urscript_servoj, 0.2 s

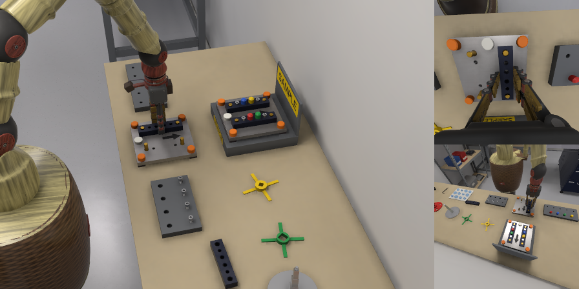R joints -39 25 36 92 0 26 38, 454 339 46, 1 1 -100, -1 100 1, 32. Torso joints 269. Base. Camera 308 -1055 1298, 17 70 -69, 97 -23 0
servoj([-0.6731, 0.4309, 0.6355, 1.6022, 0.0047, 0.4580, 0.6632])
rq_move(194)
set_torso([0.269])
set_base([0.000, 0.000, 0.0000])

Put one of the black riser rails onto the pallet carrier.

servoj([-0.6741, 0.4340, 0.6362, 1.6005, 0.0040, 0.4568, 0.6667])
rq_move(174)
set_base([0.000, 0.000, -0.0001])
